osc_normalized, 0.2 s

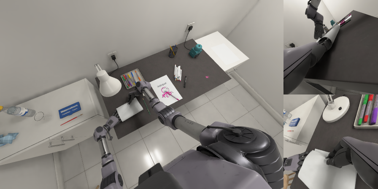R 479 -48 784, -54 74 -41, 79 27 -55, 0, tips 14 40 125, 21 50 126, 5 49 126, -11 47 121, -28 46 109. L 400 105 706, 15 -32 -94, -40 85 -35, 28, tips 56 -104 75, 30 -143 98, 5 -152 104, -20 -145 97, -44 -122 85. Base. Camera 209 -28 1615, 32 -18 -93, -50 -87 0

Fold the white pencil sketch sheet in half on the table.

[0.000, 0.000, 0.000, 0.000, 0.000, 0.000, 1.00, 0.000, 0.000, 0.000, 0.000, 0.000, 0.000, 0.000, 0.000, 0.000, 0.000, 0.000, 0.000, 0.000, 0.000, 0.000, -0.001, 0.005, 0.047, -0.013, -0.003, 0.008, 0.50, 0.000, 0.000, 0.000, 0.000, -0.002, -0.006, 0.000, 0.000, 0.000, 0.000, 0.000, 0.000, 0.000, 0.000, 0.000, 0.000, 0.000, 0.000]
